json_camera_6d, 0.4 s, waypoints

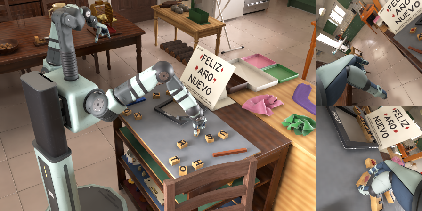R 202 132 1743, -1 83 55, 42 -50 76, 23, tips 13 14 104, 13 64 105, 5 37 55, -8 34 50. L -324 -388 1981, -1 83 55, -70 39 -59, 60, tips 13 11 103, 13 -88 104, 5 -37 62, -8 -34 55. Base. Camera 1108, 0 -83 -55
{"right": {"position": [0.202, 0.132, 1.743], "rotation": [-0.908, -0.237, 0.346, 0.419, -0.499, 0.759], "gripper": 0.023, "thumb": [0.013, 0.014, 0.104], "index": [0.013, 0.064, 0.105], "middle": [0.005, 0.037, 0.055], "ring": [-0.008, 0.034, 0.050]}, "left": {"position": [-0.324, -0.388, 1.981], "rotation": [0.710, 0.393, -0.584, -0.704, 0.389, -0.594], "gripper": 0.060, "thumb": [0.013, 0.011, 0.103], "index": [0.013, -0.088, 0.104], "middle": [0.005, -0.037, 0.062], "ring": [-0.008, -0.034, 0.055]}, "base": [0.000, 0.000, 0.000]}

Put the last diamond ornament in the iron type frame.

{"right": {"position": [0.205, 0.077, 1.731], "rotation": [-0.889, -0.258, 0.378, 0.458, -0.488, 0.743], "gripper": 0.008, "thumb": [0.014, 0.027, 0.102], "index": [0.014, 0.051, 0.103], "middle": [0.005, 0.038, 0.053], "ring": [-0.008, 0.035, 0.048]}, "left": {"position": [-0.324, -0.388, 1.980], "rotation": [0.710, 0.392, -0.585, -0.704, 0.389, -0.594], "gripper": 0.060, "thumb": [0.013, 0.010, 0.103], "index": [0.013, -0.089, 0.104], "middle": [0.005, -0.036, 0.062], "ring": [-0.009, -0.034, 0.055]}, "base": [0.000, 0.000, 0.000]}
